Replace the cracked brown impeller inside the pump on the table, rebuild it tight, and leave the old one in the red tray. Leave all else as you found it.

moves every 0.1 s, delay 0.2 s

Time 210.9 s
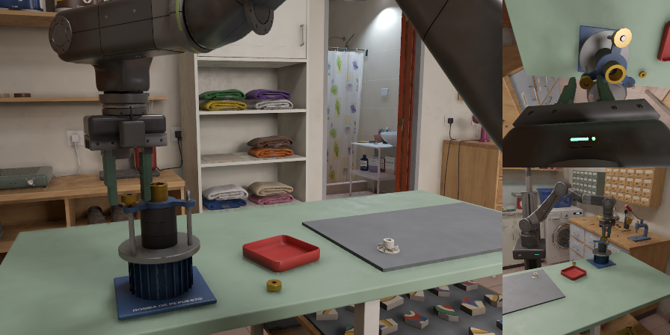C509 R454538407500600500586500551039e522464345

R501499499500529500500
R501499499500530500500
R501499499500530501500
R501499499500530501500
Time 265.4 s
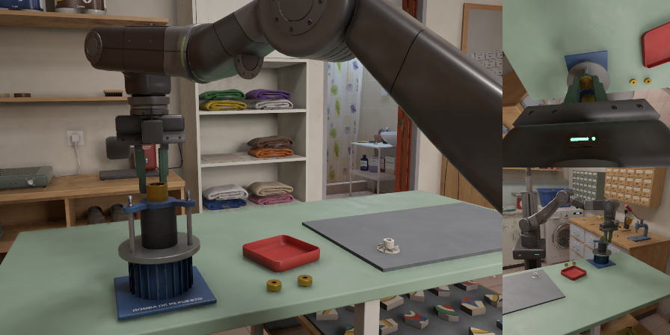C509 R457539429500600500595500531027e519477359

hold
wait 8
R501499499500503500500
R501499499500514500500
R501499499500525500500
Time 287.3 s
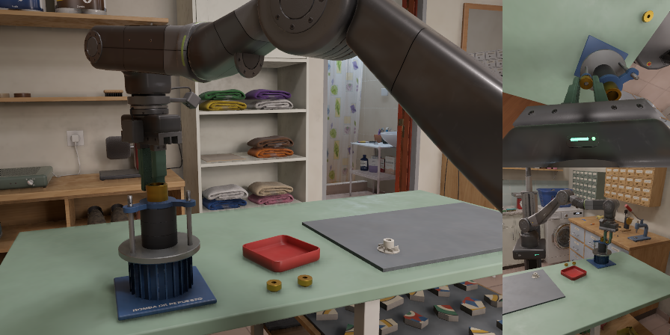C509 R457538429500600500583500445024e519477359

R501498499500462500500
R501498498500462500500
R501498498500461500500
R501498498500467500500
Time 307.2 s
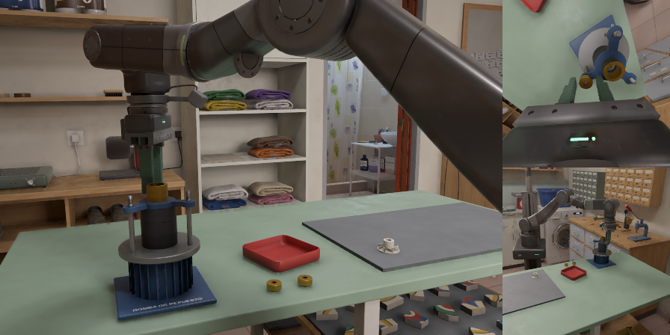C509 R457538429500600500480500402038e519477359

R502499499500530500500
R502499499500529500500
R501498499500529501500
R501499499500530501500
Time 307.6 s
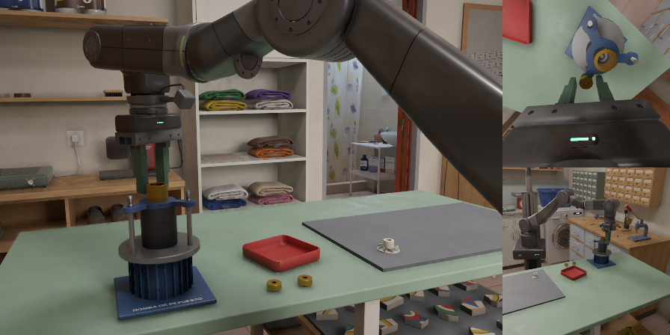C509 R457538429500600500443500418038e519477359

R502499499500530500500
R501499499500530500500
R501499498500526500500
R501499498500514500500
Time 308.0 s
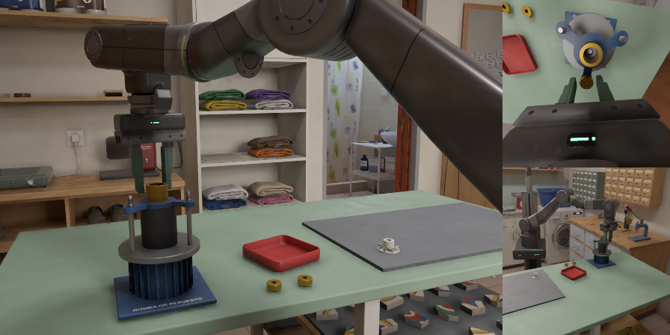C509 R458538429500600500412500452038e519477359

hold
hold
hold
hold
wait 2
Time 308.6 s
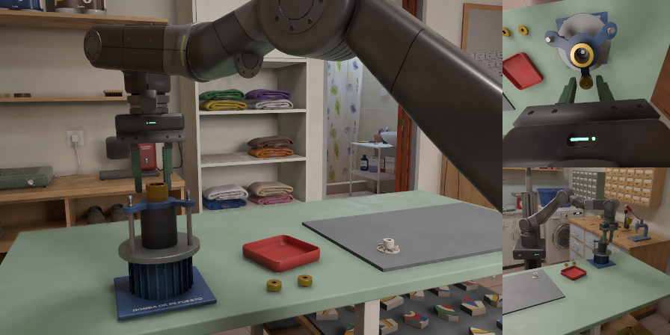C509 R457538429500600500405500468038e519477359

R501499499500500500496
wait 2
R501498499500500500496
hold
R501499499501500500496
hold
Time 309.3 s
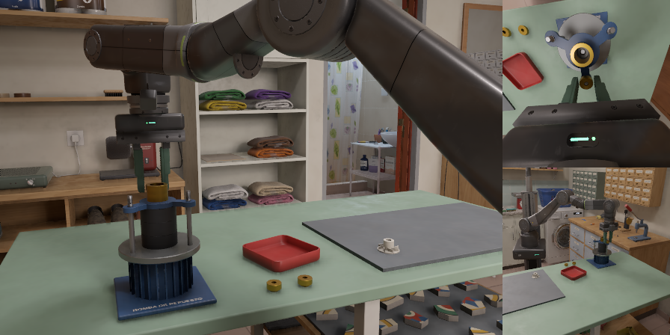C509 R457538429500600500405500469029e519477359

R501499499500500500496
hold
hold
hold
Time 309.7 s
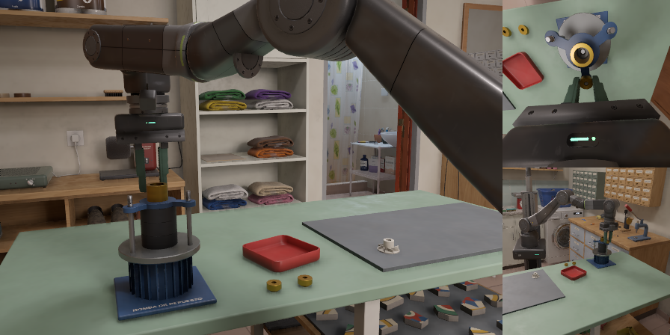C509 R457538429500600500405500469024e519477359

R501499499500500500496
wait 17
R501499499500495501500
R501499499500481501500
R501499499500467500500
R501499499500462500500
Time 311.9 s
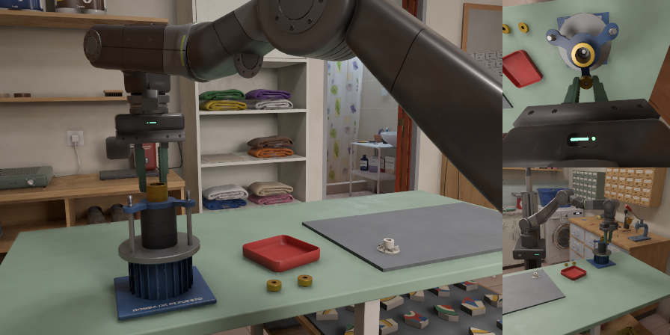C509 R457538429500600500410500456024e519477359

R501499499500462500500
R501499499500461500500
R501499499500461500500
R501499499500462500500
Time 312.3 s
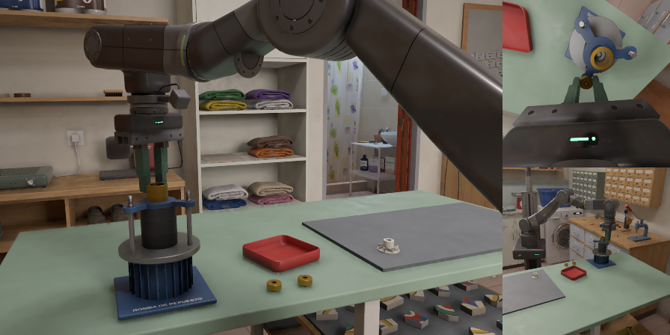C509 R457538429500600500450500413024e519477359

R501499499500462500500
R501499499500461500500
R501499499500461500500
R501499499500462500500
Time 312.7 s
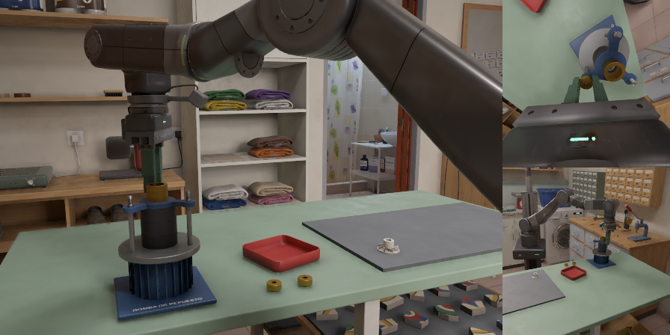C509 R457538429500600500508500400024e519477359

R501499499500462500500
R501499499500461500500
R501499499500461500500
R501499499500461500500
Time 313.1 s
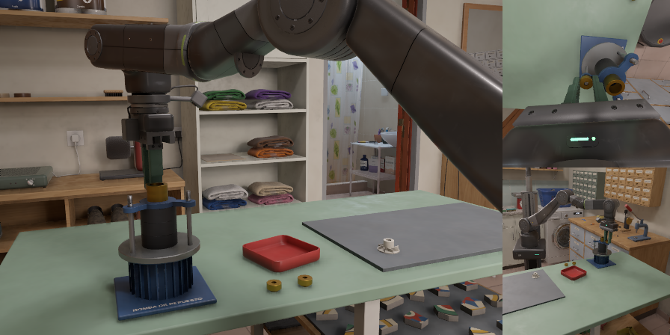C509 R457538429500600500562500422024e519477359

R501499499500462500500
R501499499500462500500
R501499499500461500500
R501499499500461500500
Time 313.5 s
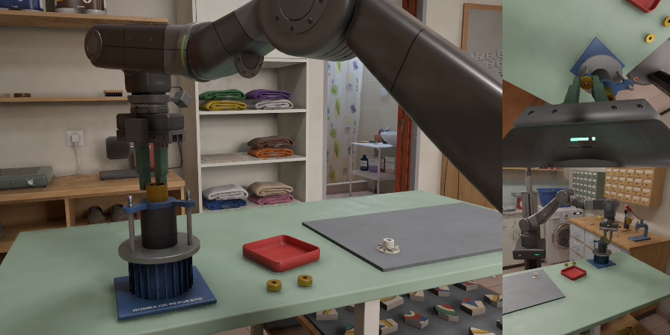C509 R457538429500600500593500463024e519477359

R501499499500462500500
R501499499500467500500
R501499499500481500500
hold
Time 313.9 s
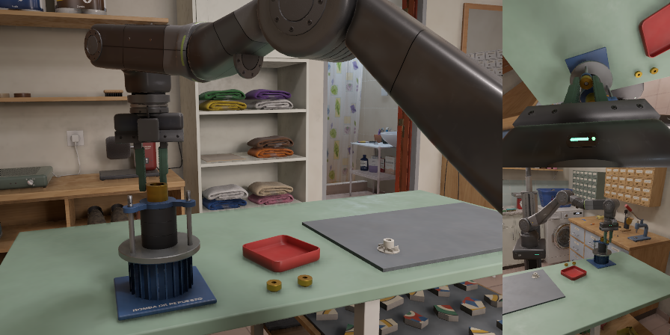C509 R457538429500600500596500526024e519477359

hold
R501499499500500500500
hold
R501498499
hold
hold
R501497499
hold
R501499499
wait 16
R501499499500500500514
hold
hold
hold
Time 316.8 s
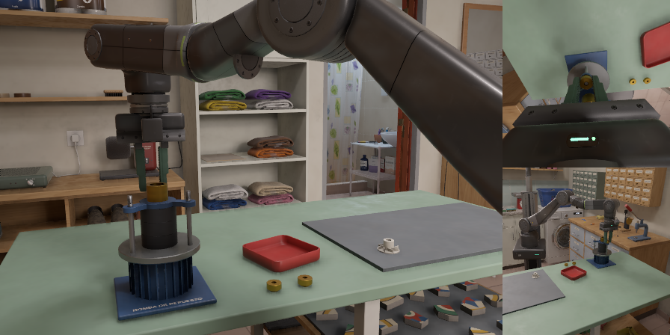C509 R457538429500600500595500531024e519478360

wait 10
R501499499500500500496
hold
hold
hold
R501499499500500500496
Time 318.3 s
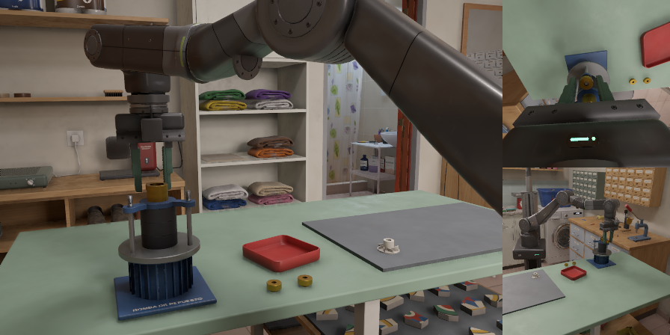C509 R457538429500600499595500531037e519478360

hold
R501499499501500501496
hold
R501498499500500500496
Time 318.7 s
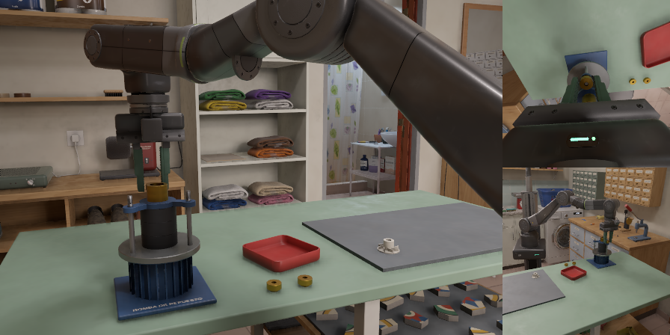C509 R457538429500600499595500531029e519478360

hold
R501499499500500500496
hold
hold
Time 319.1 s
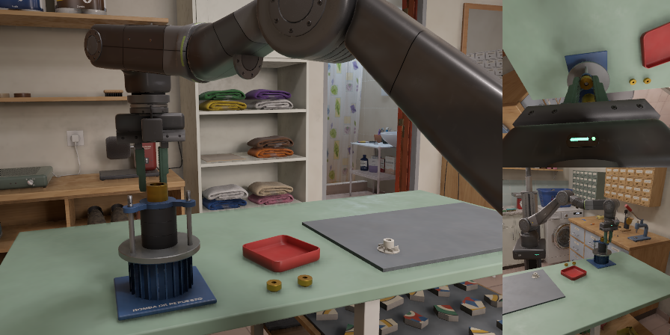C509 R457538429500600500595500531024e519478360

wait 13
R501499499500500500515
R501499499500500500514
hold
hold
hold
hold
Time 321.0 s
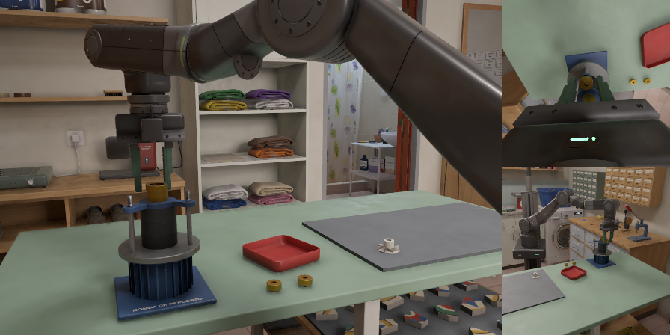C509 R457538429500600500595500531038e519478360

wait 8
R501499499500506500500
R501499499500518500500
R501499499500527500500
R501499499500530500500
R501499498500530500500
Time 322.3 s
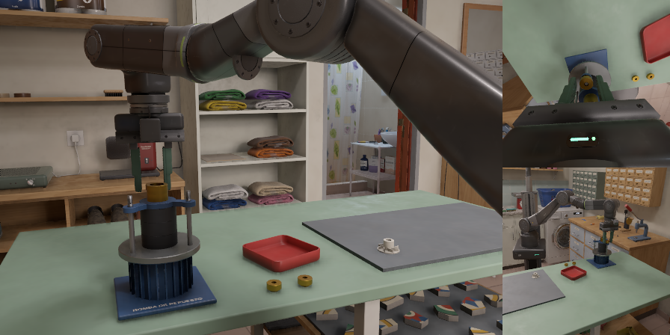C509 R457538429500600499599500513038e519478360

R501499498500529500500
R501498499500529500500
R502498499500530500500
R502499499500530500500
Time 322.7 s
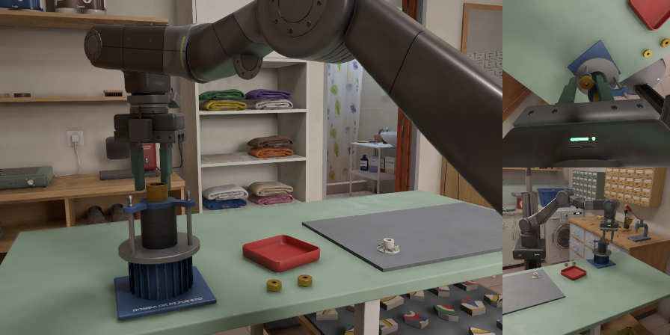C509 R457538429500600499596500473038e519478360

R501499499500530500500
R501499499500530500500
R501499499500530500500
R501499499500530500500
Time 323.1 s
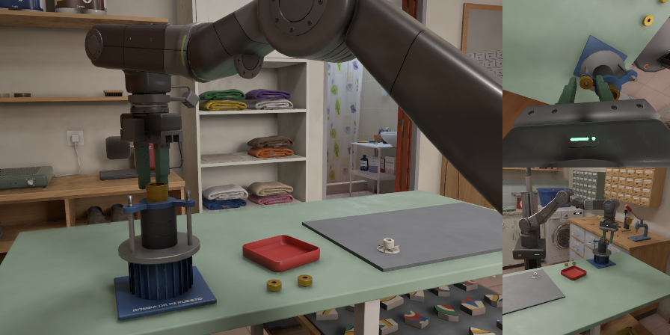C509 R457538429500600499574500432038e519478360

R501499499500530500500
R501499499500529500500
R501498499500529500500
R501499498500530500500
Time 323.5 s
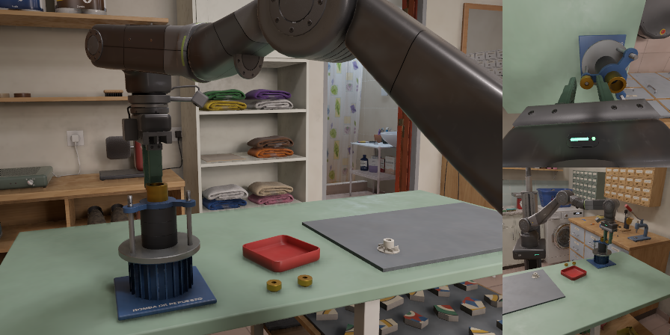C509 R457538429499600499530499405038e519477360

R501499498500530500500
R501499499500530500500
R501499499500530500500
R501499499500530500500
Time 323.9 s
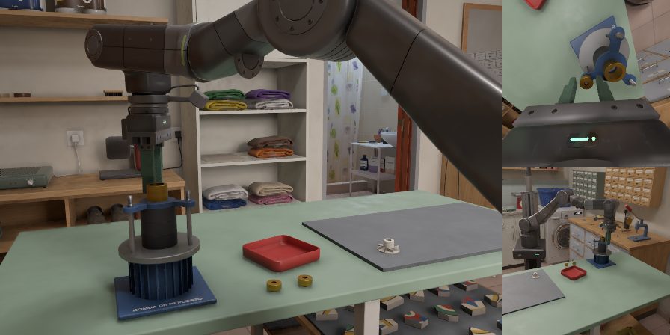C509 R457538429499600499484499401038e519477359

R501498499500530500500
R501498499500529500500
R501499499500529500500
R501499499500530500500
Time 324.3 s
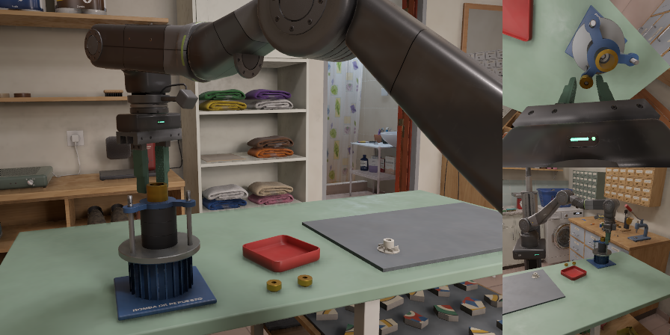C509 R457538429499600500441499419038e519477359

R501499499500530500500
R501499499500530500500
R501499499500524500500
R501499498500512500500
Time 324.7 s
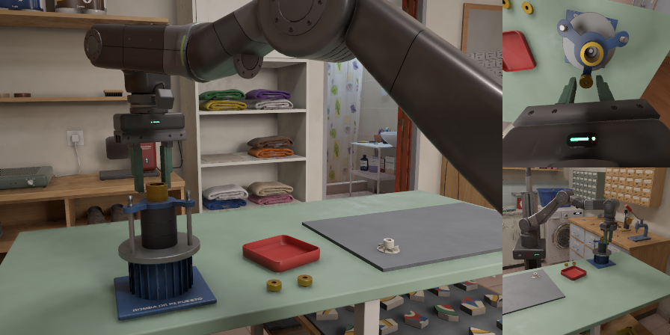C509 R457538429500600500411500454038e519478360

hold
R502499499
hold
hold
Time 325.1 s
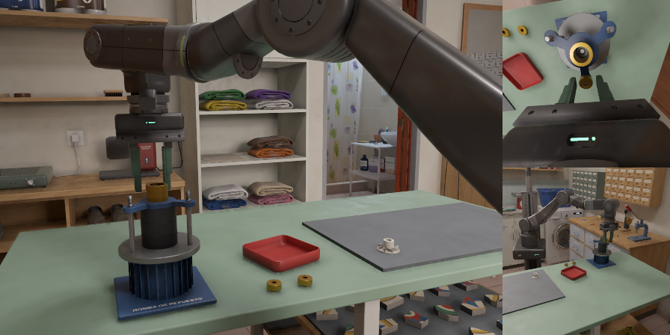C509 R457538429500600500405500469038e519477359

hold
hold
R501499499500500500496
hold
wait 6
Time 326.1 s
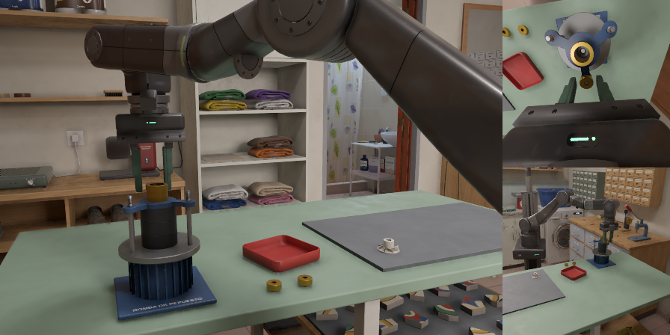C509 R457538429500600500405500469038e519477360

R501498499500500500496
hold
R501499499500500500496
hold
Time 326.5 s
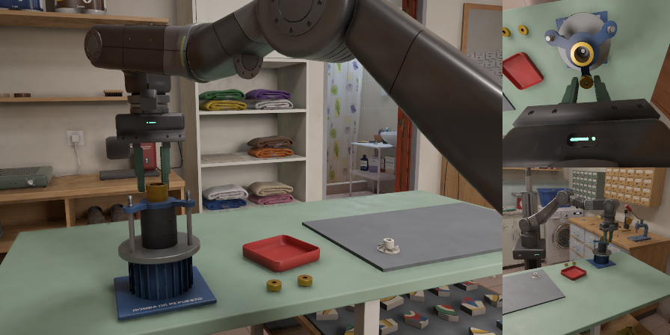C509 R457538429500600500405500469030e519478360

R501499499500500501496
hold
R501499499500500500496
hold
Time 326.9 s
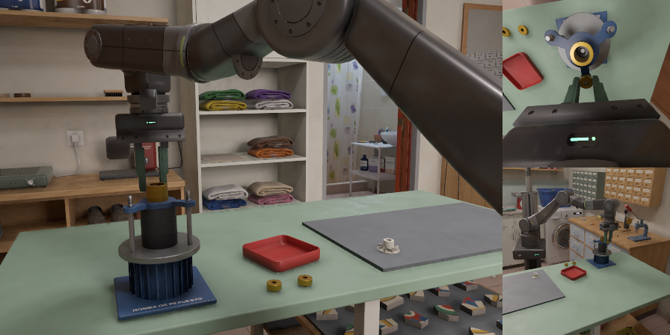C509 R457538429499600500405499469024e519477360

hold
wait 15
R501499499500497500500
R501499499500491500500
R501499499500486500500
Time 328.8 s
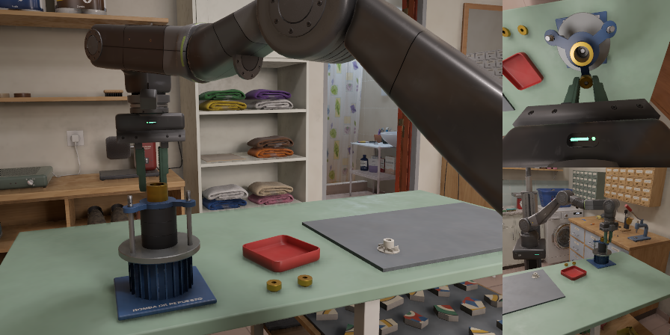C509 R457538429500600499405499468024e519478360

R501499499500485500500
R501499499501485500500
R502499499501485500500
R502499499500485500500
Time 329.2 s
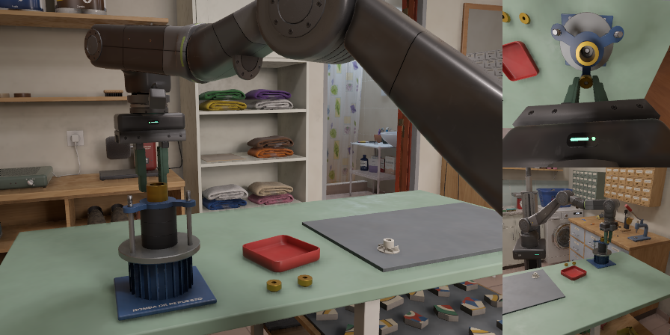C509 R457538429500600499414499450024e519478360

R502499499500485500500
R501499499500485500500
R501499499500485500500
R501499499500485500500
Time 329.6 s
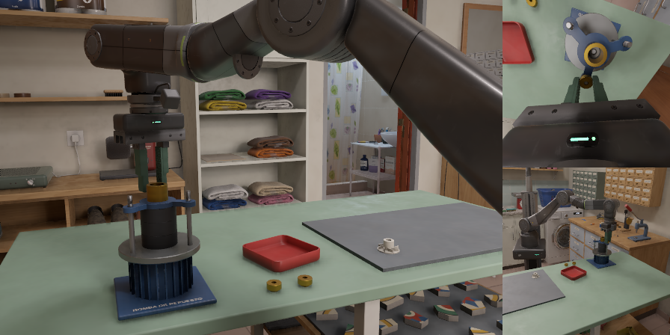C509 R457538429500600500426499433024e519477360

R501499499500485500500
R501499499500485500500
R501499499500486500500
R501499499500486500500
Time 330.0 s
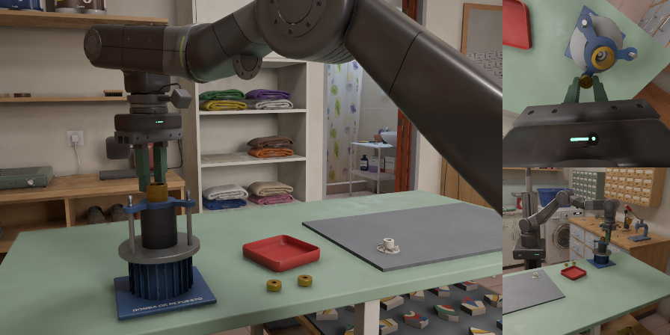C509 R457538429500600499446499416024e519478360

R501499499500485500500
R501499499500485500500
R501499499500485500500
R501499499500488501500
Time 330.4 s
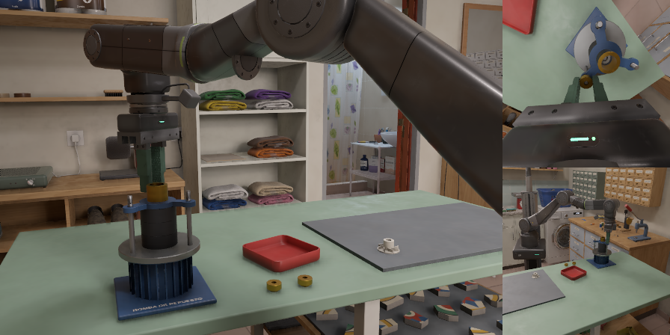C509 R457538429500600499466499406024e519478360

R501499499500494501500
hold
hold
R501499499500493500500
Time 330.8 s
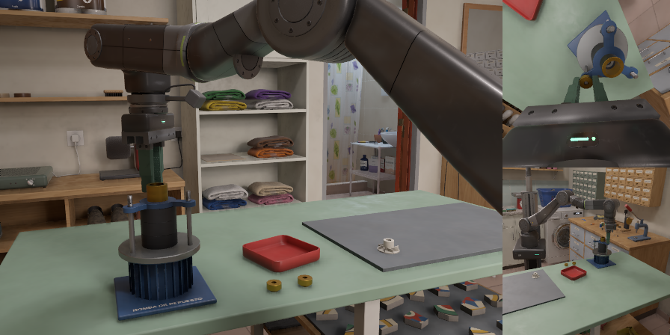C509 R457538429500600499480499402024e519478360

R501499499500479500500
R501499499500468500500
R501499499500464500500
R502499499500464500500
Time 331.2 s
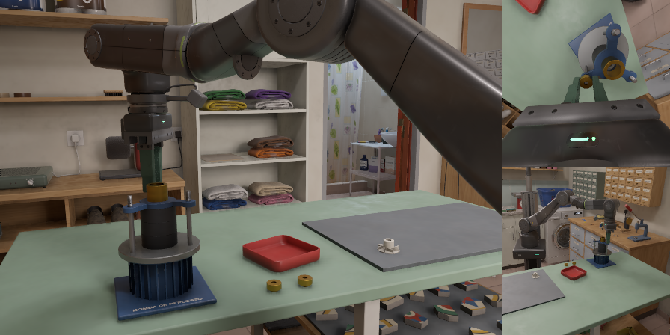C509 R457538429500600499501499400024e519478360

R502499499501464500500
R502499499500464500500
R501499499500464500500
R501498499500464501500
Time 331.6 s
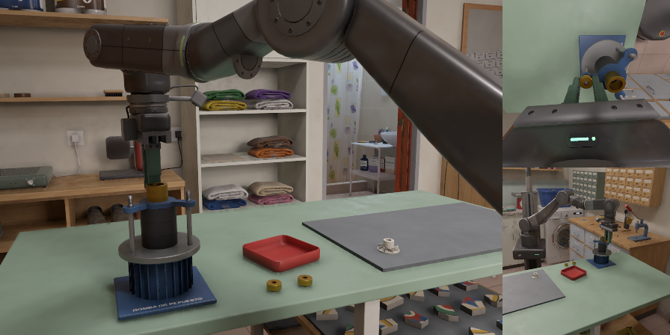C509 R457538429500600500548500413024e519477359

R501498499500464501500
R502499499501464500500
R502499499501464500500
R502498499500464501500
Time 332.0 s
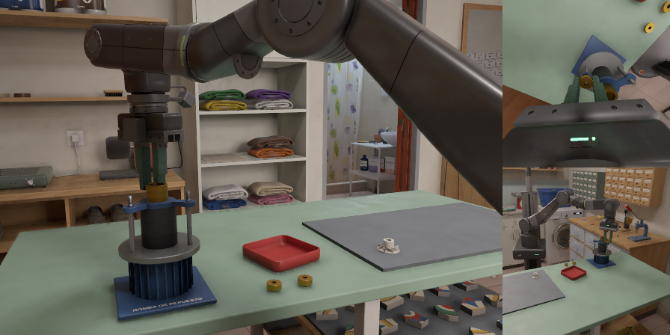C509 R457538429500600499587499452024e519478360

R501498499500464500500
R501498499501464500500
R501498499500471501500
R501498499500486500500
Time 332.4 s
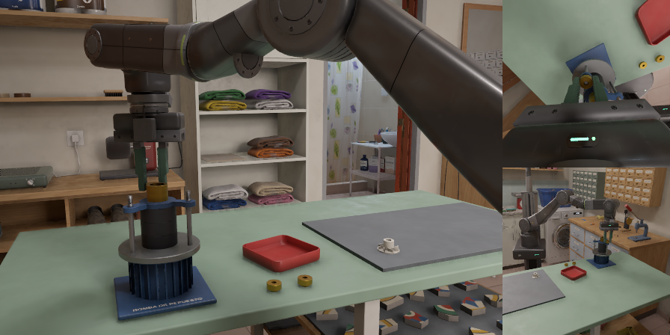C509 R458538429500600499599500512024e519477359

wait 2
R501499499500500500500
hold
R501498499
hold
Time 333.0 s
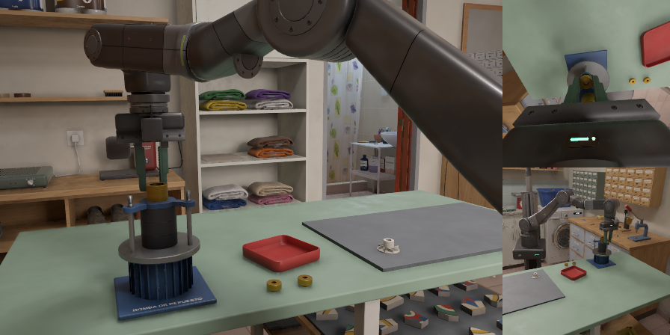C509 R458538429501600499595500531024e519477359

R501497499
hold
R501499499
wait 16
R501499499500500500514
hold
hold
hold
hold
hold
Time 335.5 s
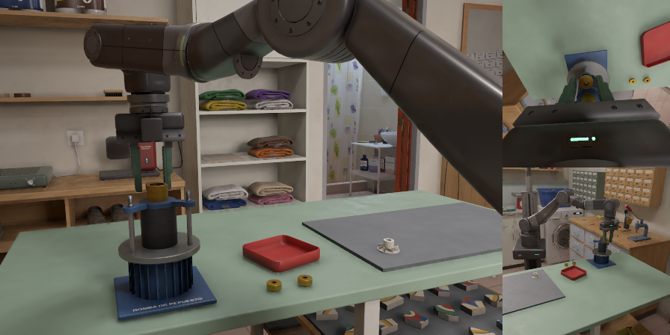C509 R458538429501600499595500531038e519478359

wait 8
R501499499500504500500
R501499499500515500500
R501499499500526500500
R501499499500530500500
R501499499500530500500
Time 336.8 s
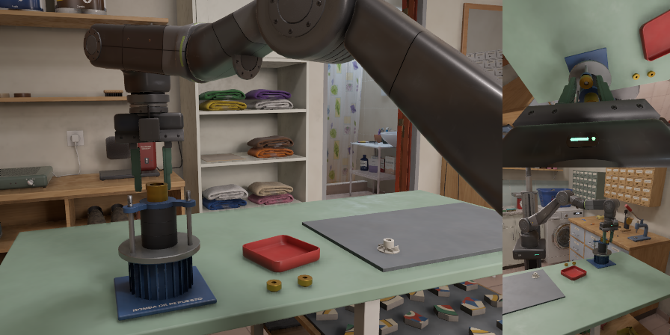C509 R457538429501600499600500510038e519478360

R501499499500530500500
R501498499500530500500
R502498499500529500500
R502499499500529500500
